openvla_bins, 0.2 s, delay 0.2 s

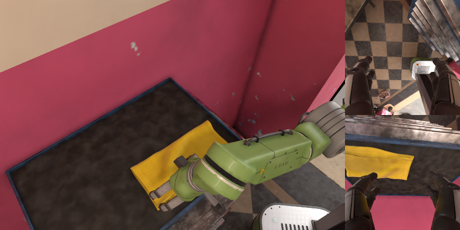R 9 169 635, -30 32 90, -70 56 -44, 109, tips 19 -62 147, 18 63 147, -18 62 147, -18 -62 147. L 70 457 424, 1 61 79, 11 -79 60, 126, tips 18 74 147, 18 -74 147, -18 -74 147, -18 74 147. Camera 1722, -1 -61 -79

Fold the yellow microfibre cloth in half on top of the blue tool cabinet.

141 119 141 129 130 130 174 128 131 128 128 123 128 128 123 128 128 133 128 128 128 128 128 128 128 255 128 128 128 128 128 128 128 128 128 128 128 128
